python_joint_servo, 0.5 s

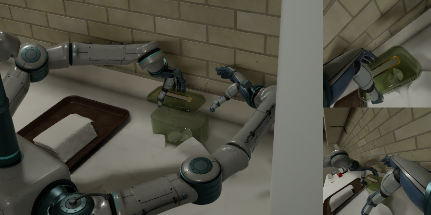R joints 92 31 96 41 8 -85 5, 673 -91 276, -38 82 -43, 81 52 28, 93, tips 15 -30 110, 21 123 106, 4 124 110, -13 125 106, -30 118 84. L joints 119 20 58 69 72 73 -135, 701 97 168, -2 -4 -100, -96 -26 3, 93, tips -4 13 117, 23 -104 118, 3 -106 119, -15 -106 117, -28 -113 90. Torso joints 780. Camera -380 -960 1079, 59 61 -53, 69 -72 -6
right.servo_j([1.607, 0.545, 1.667, 0.713, 0.139, -1.476, 0.086])
right.gripper.move(0.093)
right.move_thumb(0.015, -0.030, 0.110)
right.move_index(0.021, 0.123, 0.106)
right.move_middle(0.004, 0.124, 0.110)
right.move_ring(-0.013, 0.125, 0.106)
right.move_little(-0.030, 0.118, 0.084)
left.servo_j([2.078, 0.348, 1.008, 1.207, 1.254, 1.271, -2.361])
left.gripper.move(0.093)
left.move_thumb(-0.004, 0.013, 0.117)
left.move_index(0.023, -0.104, 0.118)
left.move_middle(0.003, -0.106, 0.119)
left.move_ring(-0.015, -0.106, 0.117)
left.move_little(-0.028, -0.113, 0.090)
torso.move(0.780)

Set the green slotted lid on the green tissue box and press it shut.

right.servo_j([1.625, 0.494, 1.674, 0.486, 0.170, -1.771, -0.040])
left.servo_j([2.010, 0.326, 0.982, 1.193, 1.205, 1.193, -2.315])
left.gripper.move(0.089)
left.move_thumb(-0.006, 0.004, 0.118)
left.move_index(0.023, -0.101, 0.119)
left.move_middle(0.003, -0.100, 0.120)
left.move_ring(-0.015, -0.097, 0.119)
